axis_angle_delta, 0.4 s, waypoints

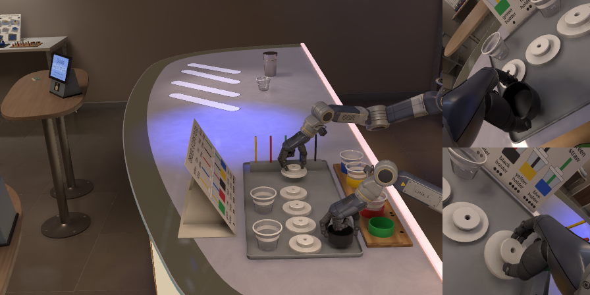R 674 -181 67, 1 1 -100, 99 11 1, 45, tips 16 12 124, 23 72 125, 6 71 125, -10 40 62, -21 39 57. L 581 269 51, 0 0 -100, -100 7 0, 76, tips 16 -5 125, 24 -100 126, 6 -92 125, -10 -40 62, -21 -40 56. Base. Camera 905 1629 917, 2 -92 -39, -100 -1 -4

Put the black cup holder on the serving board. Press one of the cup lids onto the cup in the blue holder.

right position: -5.6 -1.1 3.8; rotation: -0.09 0.77 0.63 0.1; gripper: 3.0; thumb: 0.0 0.9 0.0; index: -0.1 -0.4 -0.1; middle: 0.0 -0.4 -0.1; ring: 0.0 0.0 -0.4; little: 0.1 0.1 -0.3
left position: -0.3 -6.4 3.4; rotation: 0.03 -0.02 1.00 0.6; gripper: 6.1; thumb: 0.0 -0.6 0.0; index: 0.0 0.0 0.0; middle: 0.0 0.5 0.0; ring: 0.0 0.0 -0.3; little: 0.0 -0.1 -0.3
base: 0.0 0.0 0.0
